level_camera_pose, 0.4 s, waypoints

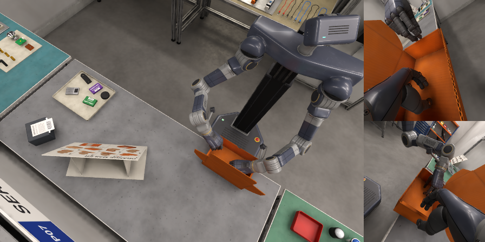R 232 1076 379, 3 100 -1, 83 -3 -56, 30, tips 15 24 124, 23 69 125, 6 69 126, -10 40 66, -21 40 59. L 369 1164 269, -2 100 0, 99 2 -16, 30, tips 15 -24 124, 24 -69 125, 7 -69 125, -10 -40 66, -22 -40 59. Base. Camera 1183, 5 90 43, 100 -5 0
R558769345503600499583497444030t500500500i500500500m500500500r500500500l500500500 L592791317498600500599502484030t500500500i500500500m500500500r500500500l500500500 B500500500

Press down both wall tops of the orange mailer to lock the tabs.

R553768346505600496583494444060t500485500i500515500m500515500r500500499l500500499 L598770314495600502595505470061t500515500i500485500m500485500
